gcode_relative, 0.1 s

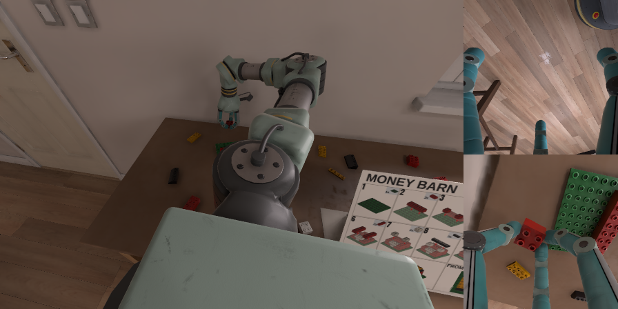R 188 -720 842, 0 0 -100, -4 100 0, 24, tips 0 -36 147, 10 7 147, -10 7 147. L 50 606 1049, 0 0 -100, 0 -100 0, 142, tips 0 82 147, 71 -41 147, -71 -41 147. Base. Head -78 47. Camera 39 -79 1364, 14 -66 -73, -98 -21 0

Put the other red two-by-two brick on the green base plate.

T1 G91 G1 X-9.6 Y5.3 Z-0.1 A0.2 B0.1 C8.5 S9.6
